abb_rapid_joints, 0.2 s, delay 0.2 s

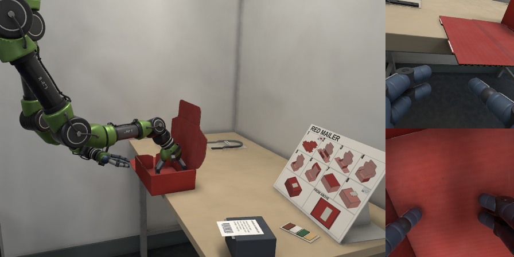R joints -25 20 69 -23 -55 -143, 606 -13 19, 0 0 -100, -100 8 0, 66, tips 0 -42 145, 12 41 146, -12 41 146. L joints 47 -2 62 75 -94 -15, 475 326 -20, 92 -21 -33, -19 -98 9, 43, tips 0 31 145, 12 -30 146, -12 -29 146. Torso joints 684. Base. Camera 234 -1253 553, 34 91 -24, 94 -35 2
T_ROB_R: MoveAbsJ [-25.0,19.8,69.1,-22.6,-55.2,-143.3], vmax, fine, tool0;
T_ROB_R: g_MoveTo 65.6;
T_ROB_R: Set_thumb [0.0,-42.0,145.4];
T_ROB_R: Set_index [11.5,40.9,146.4];
T_ROB_R: Set_middle [-11.5,40.6,146.3];
T_ROB_L: MoveAbsJ [47.3,-2.2,62.2,75.0,-93.7,-14.8], vmax, fine, tool0;
T_ROB_L: g_MoveTo 43.0;
T_ROB_L: Set_thumb [0.0,30.8,145.5];
T_ROB_L: Set_index [11.5,-29.6,146.3];
T_ROB_L: Set_middle [-11.5,-29.2,146.5];
Set_torso [683.7];
Set_base [0.0,0.0,0.0];

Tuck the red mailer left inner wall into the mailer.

T_ROB_R: MoveAbsJ [-25.1,19.7,67.4,-23.4,-53.7,-142.0], vmax, fine, tool0;
T_ROB_R: g_MoveTo 65.3;
T_ROB_R: Set_thumb [0.0,-43.9,145.4];
T_ROB_R: Set_index [11.5,40.8,147.4];
T_ROB_R: Set_middle [-11.5,36.3,146.8];
T_ROB_L: MoveAbsJ [43.5,3.9,51.6,79.0,-90.0,-22.4], vmax, fine, tool0;
T_ROB_L: g_MoveTo 43.1;
T_ROB_L: Set_thumb [0.0,30.6,145.4];
T_ROB_L: Set_index [11.5,-29.1,146.5];
T_ROB_L: Set_middle [-11.5,-29.5,146.6];
Set_torso [682.9];
